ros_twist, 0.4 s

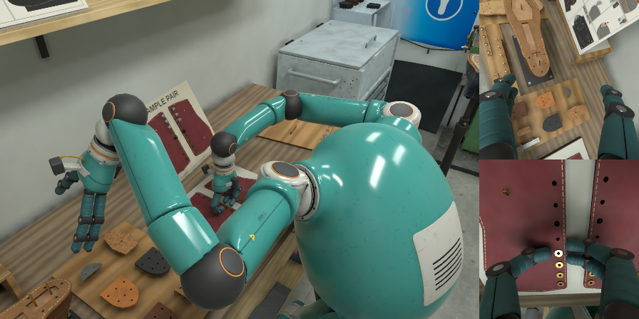R 329 210 843, 0 0 -100, 31 -95 0, 18, tips 0 -19 130, 12 16 130, -12 17 131. L 244 625 1129, 20 54 -82, 98 -7 19, 126, tips 0 75 145, 12 -74 147, -12 -74 147. Base. Camera -338 676 1611, 64 -50 -58, -62 -79 0

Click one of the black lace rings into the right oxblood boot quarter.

right_twist: {linear: {x: -0.001, y: -0.002, z: 0.039}, angular: {x: 0.00, y: 0.00, z: 0.00}}
right_gripper: {position: 0.018}
right_thumb: {thumb_x: 0.000, thumb_y: 0.000, thumb_z: 0.000}
right_index: {index_x: 0.000, index_y: 0.000, index_z: 0.000}
right_middle: {middle_x: 0.000, middle_y: 0.000, middle_z: 0.000}
left_twist: {linear: {x: 0.000, y: 0.000, z: 0.000}, angular: {x: 0.00, y: 0.00, z: 0.00}}
left_gripper: {position: 0.126}
left_thumb: {thumb_x: 0.000, thumb_y: 0.000, thumb_z: 0.000}
left_index: {index_x: 0.000, index_y: 0.000, index_z: 0.000}
left_middle: {middle_x: 0.000, middle_y: 0.000, middle_z: 0.000}
cmd_vel: {linear: {x: 0.000, y: 0.000}, angular: {z: 0.000}}
